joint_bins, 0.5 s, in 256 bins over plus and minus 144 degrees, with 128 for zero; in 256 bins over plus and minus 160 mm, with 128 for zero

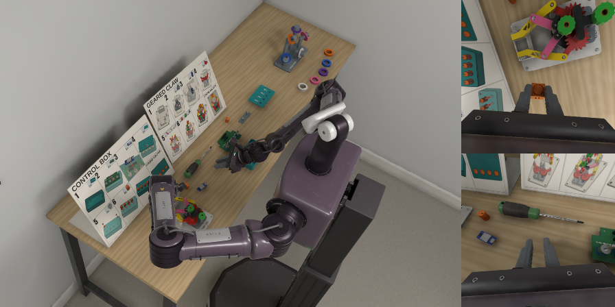R joints 34 71 -90 119 14 -37 -110, 435 -215 37, 69 17 -71, 23 -97 -1, 19. L joints 91 41 -113 100 -57 -3 -147, 490 141 92, 10 -16 -98, -90 41 -16, 24. Torso joints 784. Base. Camera 35 915 1674, 18 -58 -79, -88 -45 13

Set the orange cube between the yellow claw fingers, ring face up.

128 128 128 128 128 128 128 43 121 127 136 121 133 142 138 0 128 128 128 128
